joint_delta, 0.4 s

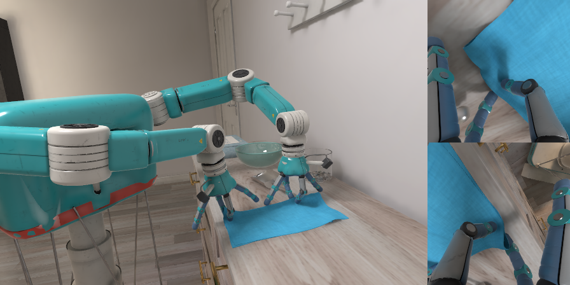R joints 93 -2 -78 68 84 -73 -58, 388 178 881, 6 19 -98, -83 55 5, 11, tips 0 -13 123, 90 0 114, 0 11 122, -88 0 115. L joints 90 67 -101 90 -77 67 4, 503 351 880, -1 0 -100, 83 -55 -1, 12, tips 0 14 123, 90 0 114, 0 -12 122, -89 0 114. Torso joints 417. Camera 788 -381 1215, -59 78 -20, 80 59 -9

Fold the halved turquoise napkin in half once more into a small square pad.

R520502520506512474567522t500489499i506500494m500512501r492500494 L512529504539484497454520t500510499i506500495m500488500r494500494 T502
